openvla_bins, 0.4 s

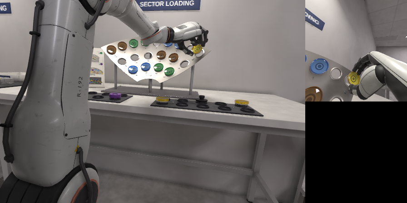R 218 -271 844, 56 41 72, 70 -69 -16, 45, tips 21 33 177, 35 99 178, 9 99 178, -14 60 80, -31 60 73. Base. Camera 1007, 5 -98 -21

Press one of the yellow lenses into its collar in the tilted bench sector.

132 131 133 129 128 127 58 128 128 128 128 128 128 128 128 128 128 128 128 128 128 128 128 128 128
